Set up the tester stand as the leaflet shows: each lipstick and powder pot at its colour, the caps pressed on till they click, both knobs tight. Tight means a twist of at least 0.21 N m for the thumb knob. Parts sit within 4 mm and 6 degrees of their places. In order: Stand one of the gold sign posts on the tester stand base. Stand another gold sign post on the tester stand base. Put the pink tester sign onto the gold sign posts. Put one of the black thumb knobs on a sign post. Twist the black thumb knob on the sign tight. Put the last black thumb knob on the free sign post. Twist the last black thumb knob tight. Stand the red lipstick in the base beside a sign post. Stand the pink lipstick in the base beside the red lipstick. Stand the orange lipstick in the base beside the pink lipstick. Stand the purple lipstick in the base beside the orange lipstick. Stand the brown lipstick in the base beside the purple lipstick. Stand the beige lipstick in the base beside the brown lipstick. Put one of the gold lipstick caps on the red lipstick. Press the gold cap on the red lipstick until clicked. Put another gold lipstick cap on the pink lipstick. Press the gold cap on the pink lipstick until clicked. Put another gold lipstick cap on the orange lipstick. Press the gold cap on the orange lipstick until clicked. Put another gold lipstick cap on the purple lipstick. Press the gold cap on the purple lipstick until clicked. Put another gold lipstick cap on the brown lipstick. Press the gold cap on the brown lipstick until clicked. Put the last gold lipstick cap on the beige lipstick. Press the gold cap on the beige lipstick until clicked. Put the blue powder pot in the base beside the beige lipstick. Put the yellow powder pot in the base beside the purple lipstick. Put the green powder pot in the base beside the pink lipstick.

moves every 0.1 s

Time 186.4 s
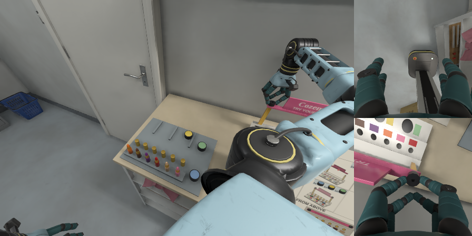C545 R609601380500600500400500510020t519482631i519519631m481507627r481495627e598552305 L413640253500600500563500577112t519566631i519434631m481434631r481566631e400589178 E450545

R497499499500495500500t500501500i500500499m500499500r500501500
R495499499500482500500t500498500i500502500m500502500r500498500
R492499499500462500500t500497500i500505500m500504500r500496500
R489499497500443500500t500493499i500509500m500512501r500487501e501501498
R488499495500432500500t500492500i500506500m500514503r500485503e502502495
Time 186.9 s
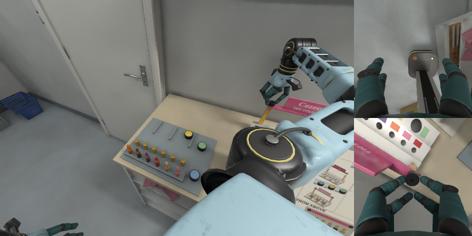C545 R607601380500600500403500476029t519477631i519523631m481511627r481491627e598552304 L414640253500600500563500577112t519566631i519434631m481434631r481566631e400589178 E450545

R490499493500429500500t500493500i500503500m500513503r500485503e503504492
R492499490500428500500t500499500m500509502e503502492
R494499489500429500500m500506501r500494501e504501490
R496499488500429500500r500496501e503501489
R497498487500428500500m500502501e504499490
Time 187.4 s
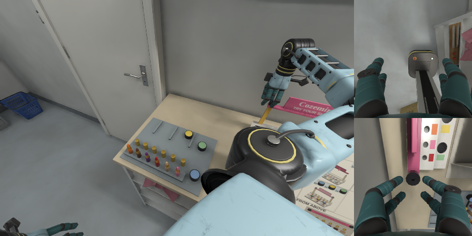C545 R604601377500600500469500405037t519473631i519526631m481525630r481476630e600553301 L414640253500600500563500577112t519566631i519434631m481434631r481566631e400588178 E450545

R500500487500428500500e504502488
R502498487500428500500e504502489
R505500488500429500500e503501491
R506500490500441500500e502500492
R504499493500462500500e501500495
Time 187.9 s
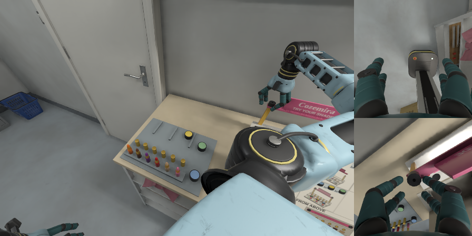C545 R605601373500600500564500423037t519473631i519526631m481526631r481474631e601553296 L414640253500600500563500577112t519566631i519434631m481434631r481566631e400589178 E450545

hold
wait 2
R500500499
hold
hold
R501499499t500511500i500490500m500495500r500510500
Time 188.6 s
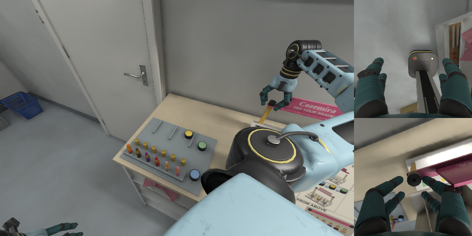C545 R605600372500600500575500433037t519473631i519526631m481526631r481474631e601552296 L414640253500600500563500577112t519566631i519434631m481434631r481566631e400588178 E450545

hold
R501500499500503500500t500506500i500495500m500495500r500504500
R500500499500509500500t500503500i500501500m500495500r500504500
R497500502500528500500t500499500m500495500
R496500505500548500500t500511496i500482494m500484494r500516494e498499509
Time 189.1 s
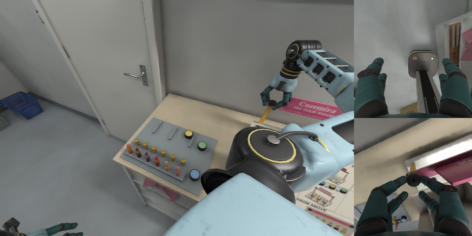C545 R605601372500600500567500426024t519482631i519522631m481519631r481482631e601552296 L414640253500600500563500577112t519566631i519434631m481434631r481566631e400588178 E450545

R496499508500563500500t500520491i500466484m500471485r500530485e497500512
R497499510500570500500t500526487i500459476m500466478r500535478e496500512
R498499510500571500500t500523489i500464480m500479487r500522486e496499513
R501499510500572500500t500521491i500467483m500483491r500517490e496500512
R503499509500572500500t500519493i500470486m500486493r500514493e496499512
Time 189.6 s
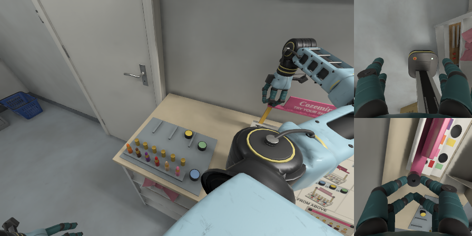C545 R604601377500600499479499402020t519484630i519520631m481506626r481496626e600552300 L414639253500600500563500577112t519566631i519434631m481434631r481566631e400588178 E450545

R505499509500572500500t500517493i500472487m500488494r500512494e496501511
R507499507500572500500t500516494i500473489m500489495r500511495e496499509
R508499506500572499500t500515495i500476490m500491496r500509496e496499508
R510499503500572499500t500513495i500477491m500493496r500507496e497498506
R510499502500569499500t500512496i500479492m500494497r500505497e498501505
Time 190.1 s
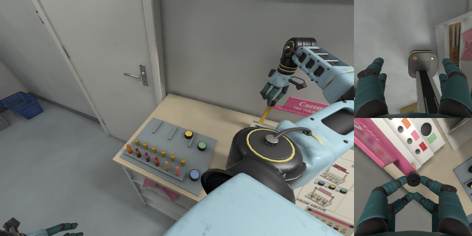C545 R607601380500600499406500467020t519483631i519519631m481507627r481495627e598552304 L413640253500600500563500577112t519566631i519434631m481434631r481566631e400588178 E450545

R507499500501550500500t500511496i500482493m500496498r500504498e500501502
Ri500483494m500497499r500503499
Rt500511496i500484494m500498499r500502499
R499499499500502500500
hold
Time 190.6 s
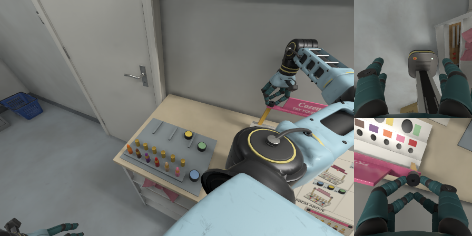C545 R609602380500600500401500510021t519482631i519519631m481508627r481495627e598553305 L413641253500600500563500577112t519566631i519434631m481434631r481566631e400589178 E450545

R499499499500500500500
R498499499500498500500t500506498i500492497m500499499r500501499
R498498500500496500500t500501500i500501500m500500501r500500501
R495498500501482500500t500498500i500502500m500502500r500498500
R492498499501462500500t500496500i500504500m500504500r500496500
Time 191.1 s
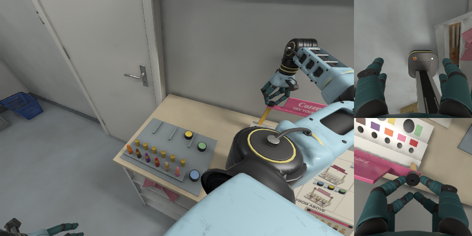C545 R609602381500600500400500501025t519480631i519521631m481509628r481493628e598553305 L413641253500600500563500577112t519566631i519434631m481434631r481566631e400589178 E450545

R490499497501443500500t500492500i500508500m500511502r500487502
R489499495500433500500t500492500i500505500m500513503r500485503e502503496
R490499493500429500500m500513503r500485503
R491499491500429500500t500499500r500490502
R494499489500428500500t500502500m500506501r500494501e503500491
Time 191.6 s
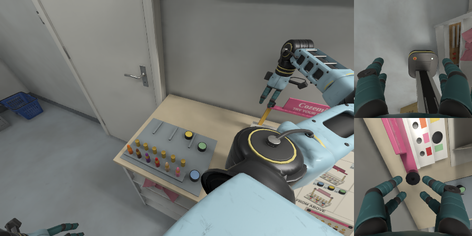C545 R605602379500600500441500419038t519472631i519526631m481523631r481477631e599553303 L414641253500600500563500577112t519566631i519434631m481434631r481566631e400589178 E450545

R496499487500429500500e504502489
R498499487500428500500r500498500e504502489
R500499487500429500500e504502489
R502500487500428500500e504502490
R504500488500429500500e503502490 Le500501500
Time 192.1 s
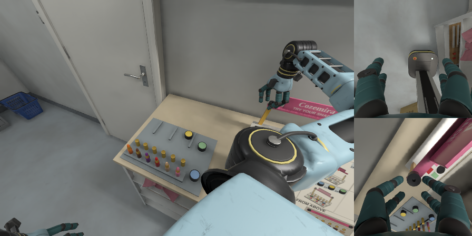C545 R604602374500600500538500408036t519474631i519526631m481526631r481474631e601554298 L414641253500600500563500577112t519566631i519434631m481434631r481566631e400589178 E450545

R505499490500440500500e502500492
R504499493500462500500e501499496
Re500499498
Le500498500
Re500500501
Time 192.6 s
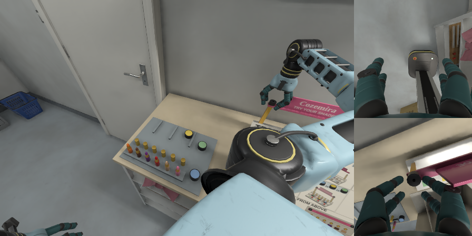C545 R605600372500600500574500432036t519474631i519526631m481526631r481474631e601552296 L414639253500600500563500577112t519566631i519434631m481434631r481566631e400589178 E450545

hold
R500500499
hold
Rt500505500i500495500m500495500r500505500
Rr500510500
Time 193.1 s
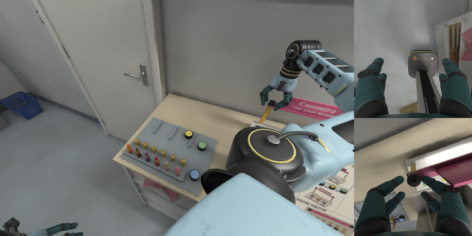C545 R605601372500600500573500432032t519476631i519524631m481524631r481476631e601552296 L414640253500600500563500577112t519566631i519434631m481434631r481566631e400588178 E450545

R501500498t500505500i500495500r500506500
R501500498500503500500t500505500i500495500m500495500r500504500
R500500499500509500500t500505500i500499500m500495500r500503500
R497499502500528500500
R495499506500548500500t500507497i500488496m500490496r500511496e498502508
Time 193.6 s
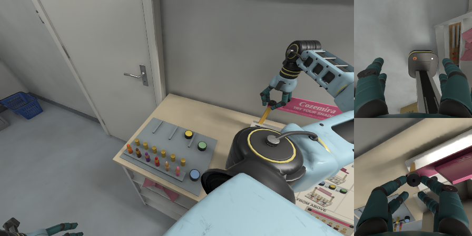C545 R605601372500600500566500425024t519482631i519522631m481518631r481483631e601552296 L414640253500600500563500577112t519566631i519434631m481434631r481566631e400588178 E450545

R495499508500563500500t500515493i500473488m500478489r500523489
R497500509500569500500t500519490i500465482m500472484r500528484
R499499510500571500500t500517493i500469485m500481490r500519490e496499513
R501499510500572500500t500517493i500470486m500486493r500514493e496501511
R503499510500572500500
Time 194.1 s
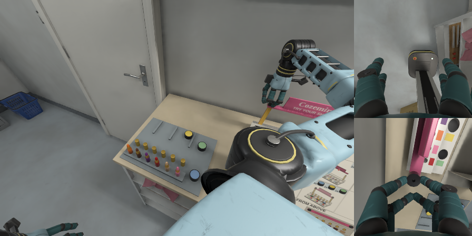C545 R604602377500600499468499405020t519483630i519519631m481506626r481495626e600553301 L414640253500600500563500577112t519566631i519434631m481434631r481566631e400589178 E450545

R505499509500572500500
R507499507500571499500i500471487m500487493r500513493e496500510
R509499505500571499500t500516494i500472488m500487494r500512494
R510499503500572499500i500473488m500488494r500511494
R510499501501568500500i500474489m500489495
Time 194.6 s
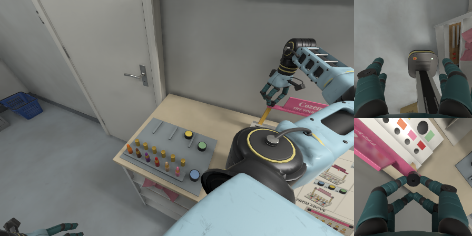C545 R608601380500600499403500478020t519483630i519519631m481506627r481495626e598552304 L414640253500600500563500577112t519566631i519434631m481434631r481566631e400588178 E450545

R507499500501549500500t500515494i500475489m500490495r500510495
R504499499501527500500t499514495i500476490m500491496r500509496
Ri500477491m500492496r500508496
Rt500513495i500478491
R499499499m500493497r500507497
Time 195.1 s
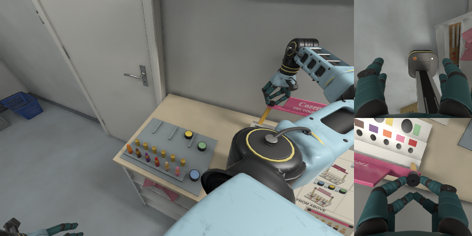C545 R609601380500600500401500511020t518482631i519519631m481506627r481495627e598551305 L413640253500600500563500577112t519566631i519434631m481434631r481566631e400588178 E450545

Rt500513496i500479492
R499499499500498500500t500507498i500489497m500497499r500503499
R498498499500496500500t499500500i500501500m500500499r500500499
R495498499500482500500t500498500i500502500m500502500r500498500e500504502
R492498499500462500500t500496500i500504500m500504500r500496500e500503501
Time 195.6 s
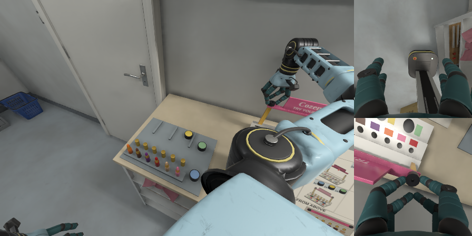C545 R609601380500600500400500501025t518479631i519520631m481508627r481493627e598552305 L414640253500600500563500577112t519566631i519434631m481434631r481566631e400588178 E450545

R490499498500443500500t500493500i500508500m500512502r500487502e501504499
R489499495500433500500t500492500i500506500m500514503r500485503e502503495
R490499493500430500500t500494500m500513503r500486503
R492500490500429500500t500499500i500501500m500509502r500490502
R494499489500428500500t500502500m500506501e503499492
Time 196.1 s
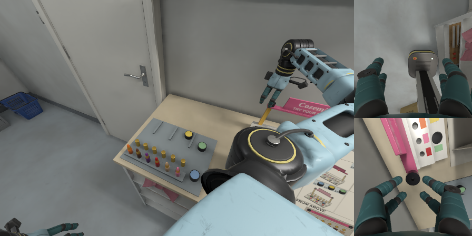C545 R605602378500600500441500419038t519472631i519526631m481523630r481477630e599553303 L414641253500600500563500577112t519566631i519434631m481434631r481566631e400589178 E450545

R496499488500428500500r500496501e504502489
R497499487500428500500e504503490
R500498487500429501500e504503488
R502500487500429501500e503500491
R505499488500429501500e503502491
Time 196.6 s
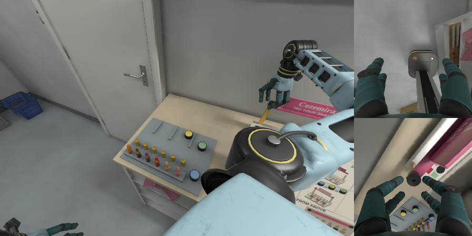C545 R604601374500600500528500404036t519474631i519526631m481526631r481474631e601553298 L414640253500600500563500577112t519566631i519434631m481434631r481566631e400588178 E450545

R505499490500440500500
R503498494500462500500
hold
hold
hold
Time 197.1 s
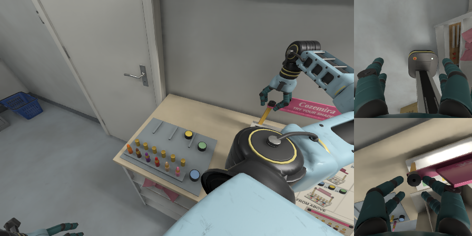C545 R605601372500600500573500432036t519474631i519526631m481526631r481474631e601553296 L414640253500600500563500577112t519566631i519434631m481434631r481566631e400588178 E450545

hold
R501500498t500505500i500494500m500495501r500505500
Rm500491501
R501500498501503500500t500505500m500496500r500505500
R500499499501509500500t500505500i500494500m500494500r500505500
R497499501500527500500t500505500i500494500r500505500
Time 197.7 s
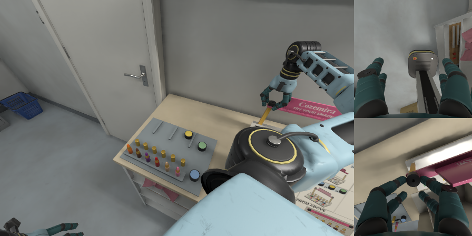C545 R606601372500600500569500428024t519480631i519520632m481519631r481480631e601553296 L414640253500600500563500577112t519566631i519434631m481434631r481566631e400588178 E450545

R496499505500547500500t500503499i500495499m500495499r500504499e498500507
R495499508500562500500t500512495i500480491m500480492r500519492e497499511
R497500510500569500500t500521489i500466481m500469482r500530483e496500511
R498499510500571500500t500521490m500472483r500528484e496500512 Le500500500
R501499510500572500500t500521491i500468483m500482489r500518490e496500512
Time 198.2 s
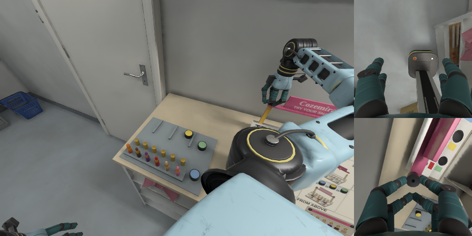C545 R604600376500600500488500401019t518483630i519518631m481504626r481494626e600552299 L414639253500600500563500577112t519566631i519434631m481434631r481566631e400588178 E450545

R503499509500571500500t500519493i500469485m500484492r500516492e496498511
R505499509500571499500i500470485m500485492r500515492e496500509
R507499507500571499500t500518493i500471486m500486492r500514493
R508499506500571499500t500517493i500472487m500487493r500513493
R510499504501572500500t500516494i500474489m500488494r500511495
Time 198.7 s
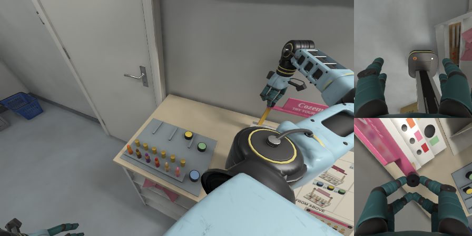C545 R607603380500600499410500457020t518482630i519518631m481505627r481494627e598553304 L413641253500600500563500577112t519566631i519434631m481434631r481566631e400589178 E450545

R510499501501568500500t500515494i500476489m500490494r500510495e499501504
R507499500501549500500t500515495i500477490m500490495
R504499499500527500500t500514495m500491495r500509496
Ri500478491m500492496r500508496
Rt500513495i500479491
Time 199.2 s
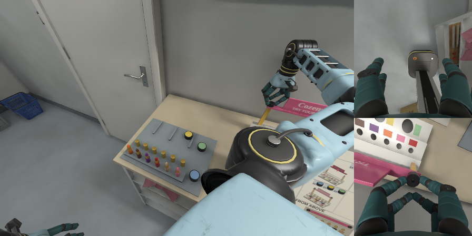C545 R609602380500600500400500509020t518482630i519518631m481505627r481493627e598553305 L413641253500600500563500577112t519566631i519434631m481434631r481566631e400589178 E450545

Rt500513496m500493497r500507497
Ri500480492
R499499499500498500500t500506498i500490496m500497498r500503498
R498498499500496500500t500500499i500501500m500500499r500500499
R495498499501483500500t500498500i500502500m500502500r500498500
R492498499501462500500t500496500i500504500m500504500r500496500
R490498497500444500500t500493500i500508500m500513502r500489502e501501497
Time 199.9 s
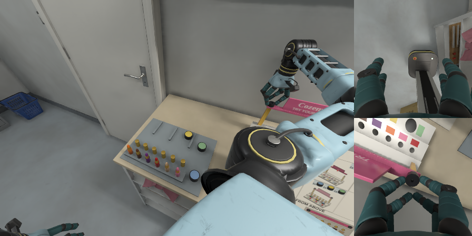C545 R609602380500600500400500500024t518479631i519520631m481507627r481492627e598553304 L414641253500600500563500577112t519566631i519434631m481434631r481566631e400589178 E450545

R489499495500433500500t500492500i500506500m500515503r500486503e502503496
R490499493500430500500t500495500m500515503r500487503e502501495
R492500491500428500500t500499500m500510502r500491502e503500493
R494500489500428500500t500502500m500506501r500494501e503500490
R495498488500428500500e504501489 Le500499500
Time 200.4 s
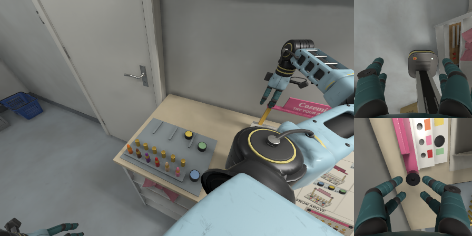C545 R605602378500600500451500413037t518473631i519526631m481524630r481476630e599553301 L414641253500600500563500577112t519566631i519434631m481434631r481566631e400589178 E450545

R497499487500429500500m500502501r500498501e504501489
R500499487500429500500e504501489
R503500487500429500500e504502489
R505499488500429500500e503501490 Le500500500
R505499490500441500500e502499492
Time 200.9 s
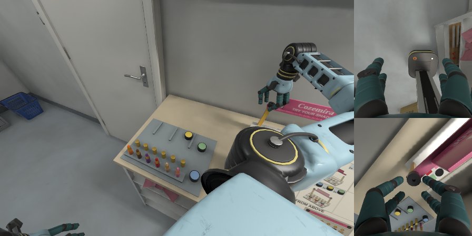C545 R604603373500600500548500412036t518474631i519526631m481526631r481474631e601555297 L414642253500600500563500577112t519566631i519434631m481434631r481566631e400589178 E450545

R504499493500462500500e501499495
Re501502498
R500499498 Le500499500
Re500501500
hold
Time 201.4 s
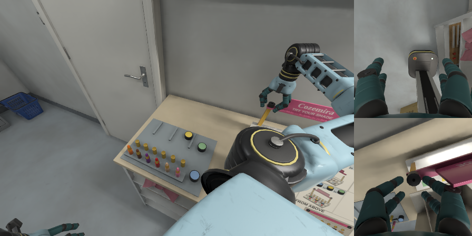C545 R605603372500600500574500433036t518474631i519526631m481526631r481474631e601556296 L414642253500600500563500577112t519566631i519434631m481434631r481566631e400589178 E450545

hold
hold
Rt500505500i500494500m500493500r500506500
R501500499t500511500i500488500m500487500r500512500
R501500499500503500500t500511500i500488500r500512500
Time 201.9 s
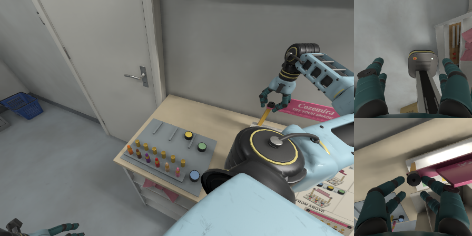C545 R605603372500600500574500433028t518478631i519522631m481521631r481478631e601555296 L414642253500600500563500577112t519566631i519434631m481434631r481566631e400589178 E450545

R500500500500508500500i500498500m500494500r500505500
R497499502500527500500t500501500i500497499
R496500505500546500500t500512495i500479491m500483492r500517492
R496500508500561500500t500522488i500461478m500467479r500533480e497499510
R497499509500564500500t500529483i500454469m500461471r500539471e497502509
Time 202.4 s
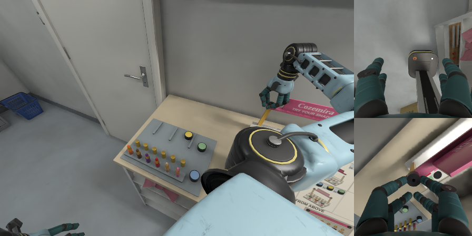C545 R605603374500600500540500408020t518483631i519519631m481505627r481494627e601554297 L414642253500600500563500577112t519566631i519434631m481434631r481566631e400589178 E450545

R498499506500547500500t500528484i500456470m500470477r500530477
R499498503501526500500t501529484i500454468m500469476r500531476
Rt501529483i500453466m500468474r500532475
hold
hold
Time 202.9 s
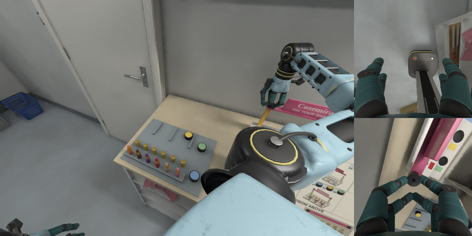C545 R604604376500600500499500400019t519484630i519519631m481504627r481495627e600555299 L414642253500600500563500577112t519566631i519434631m481434631r481566631e400589177 E450545

R500498498500500500500
R500498501500513500500
R501498504500535500500
R502499508500556500500e496498509
R504499509500568500500e496501511
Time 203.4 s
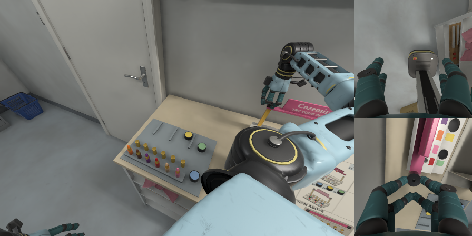C545 R604603377500600500470500405019t519484630i519519631m481504627r481495627e600554301 L414642253500600500563500577112t519566631i519434631m481434631r481566631e400589177 E450545

R505498507501560500500
R503498504501539499500
hold
hold
R499498498500501500500
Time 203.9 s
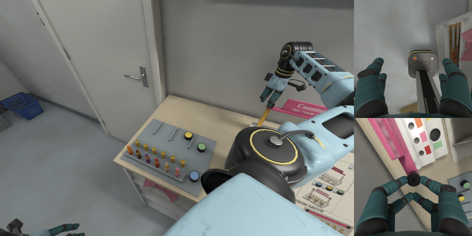C545 R605604379500600500425500434019t519484630i519519631m481504627r481495627e599555303 L413642253500600500563500577112t519566631i519434631m481434631r481566631e400589177 E450545

hold
hold
R502498501500523500500
R506499502500546500500
R509499503500564500500e498501506
R510499502500567500500e497502504
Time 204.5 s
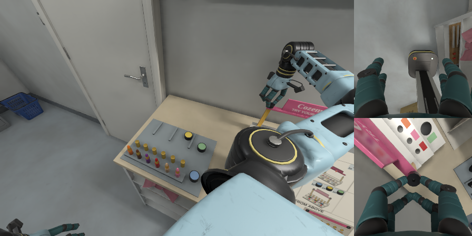C545 R607604380500600500405500468019t519484630i519519631m481504627r481495627e598554304 L413643253500600500563500577112t519566631i519434631m481434631r481566631e400589177 E450545

R506498500500549500500
R503498499500528499500
hold
hold
hold
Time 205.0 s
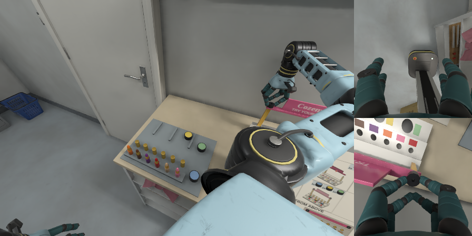C545 R609604380500600500401500511019t519483630i519518631m481504627r481495627e598554304 L413642253500600500563500577112t519566631i519434631m481434631r481566631e400589177 E450545

hold
R497498500500497500500t500517493i501473487m500482489r500518489
R496498500500491500500t501500500i500500499m500501500r500501500
R493497500500472500500t500498500i500502500m500502500r500498500
R490498498500452500500t500497500i500504500m500504500r500496500
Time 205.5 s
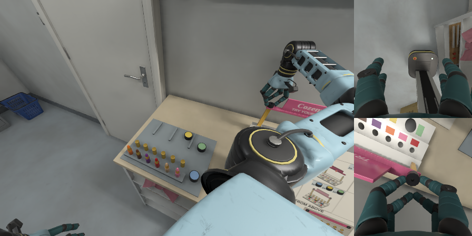C545 R609604380500600500400500501023t520480631i519519631m481507628r481493628e598554305 L413642253500600500563500577112t519566631i519434631m481434631r481566631e400589177 E450545

R488498496500437500500t499493500i500508500m500513501r500487501e502502497
R488499494500430500500t499492500i500507500m500515503r500485503e502503494
R490499492500429500500i500504500m500515503r500486503e503504493
R493500490500428500500t500499500m500510502r500490502
R495499488500428500500m500506501r500494501
